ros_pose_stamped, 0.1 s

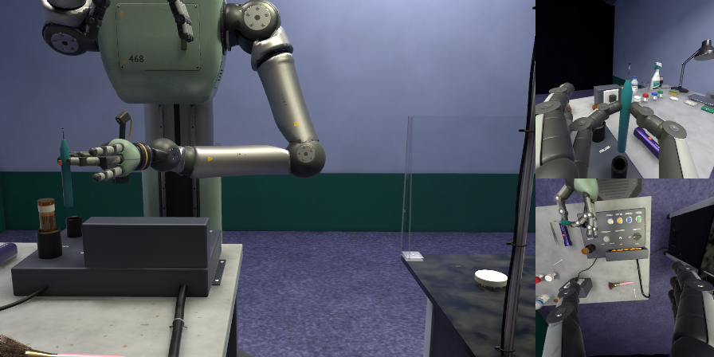R 556 64 425, 0 0 -100, 0 100 0, 126, tips 0 -75 145, 23 74 147, 0 74 147, -23 74 147. L 436 -108 198, 82 -57 8, -57 -82 -1, 9, tips 0 15 144, 23 -78 145, 0 -11 146, -23 -85 142. Camera 1367 273 352, -98 -1 -20, -1 100 0
right_pose: {position: {x: 0.5563, y: 0.0638, z: 0.4251}, orientation: {x: 0.000, y: -1.000, z: 0.001, w: 0.001}}
right_gripper: {position: 0.1261}
right_thumb: {thumb_x: 0.0000, thumb_y: -0.0753, thumb_z: 0.1451}
right_index: {index_x: 0.0230, index_y: 0.0736, index_z: 0.1467}
right_middle: {middle_x: 0.0000, middle_y: 0.0736, middle_z: 0.1467}
right_ring: {ring_x: -0.0230, ring_y: 0.0736, ring_z: 0.1467}
left_pose: {position: {x: 0.4359, y: -0.1084, z: 0.1978}, orientation: {x: 0.646, y: -0.206, z: 0.701, w: 0.219}}
left_gripper: {position: 0.0088}
left_thumb: {thumb_x: 0.0000, thumb_y: 0.0151, thumb_z: 0.1439}
left_index: {index_x: 0.0230, index_y: -0.0778, index_z: 0.1446}
left_middle: {middle_x: 0.0000, middle_y: -0.0114, middle_z: 0.1464}
left_ring: {ring_x: -0.0230, ring_y: -0.0848, ring_z: 0.1425}

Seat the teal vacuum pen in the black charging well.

right_pose: {position: {x: 0.5564, y: 0.0640, z: 0.4251}, orientation: {x: 0.000, y: -1.000, z: 0.002, w: 0.001}}
left_pose: {position: {x: 0.4360, y: -0.1077, z: 0.1966}, orientation: {x: 0.646, y: -0.205, z: 0.701, w: 0.219}}
left_gripper: {position: 0.0000}
left_thumb: {thumb_x: 0.0000, thumb_y: 0.0018, thumb_z: 0.1382}
left_middle: {middle_x: 0.0000, middle_y: 0.0095, middle_z: 0.1362}
